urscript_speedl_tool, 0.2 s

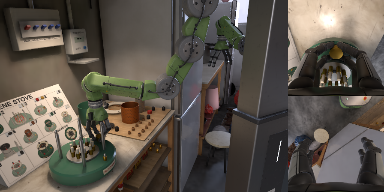R 498 271 1383, 0 100 0, -91 0 -41, 126, tips 18 -74 147, 18 74 147, -18 74 147, -18 -74 147. L -220 474 829, 0 100 -1, 92 0 -40, 5, tips 20 9 145, 18 -12 146, -18 -13 146, -18 14 146. Base. Camera 542, -1 33 95, 100 4 0

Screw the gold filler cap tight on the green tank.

speedl(in_tool([0.000, 0.000, 0.000, 0.00, 0.00, 0.00]), a=5) # right
rq_move(0) # right
set_thumb([0.000, 0.000, 0.000]) # right
set_index([0.000, 0.000, 0.000]) # right
set_middle([0.000, 0.000, 0.000]) # right
set_ring([0.000, 0.000, 0.000]) # right
speedl(in_tool([0.003, -0.004, 0.000, 0.04, 0.02, 0.56]), a=5) # left
rq_move(255) # left
set_thumb([0.000, 0.000, 0.000]) # left
set_index([0.000, 0.000, 0.000]) # left
set_middle([0.000, 0.000, 0.000]) # left
set_ring([0.000, 0.000, 0.000]) # left
set_base([0.000, 0.000, 0.00])
